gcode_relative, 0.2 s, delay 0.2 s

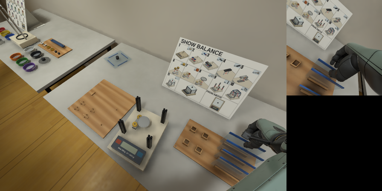R 778 -22 116, -1 0 -100, 96 29 -1, 17, tips 19 38 148, 31 74 150, 8 74 149, -14 48 80. Base. Camera 347 68 661, 34 50 -79, 80 -60 -3

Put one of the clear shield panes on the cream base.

G91 G1 X0.2 Y-0.2 Z-4.4
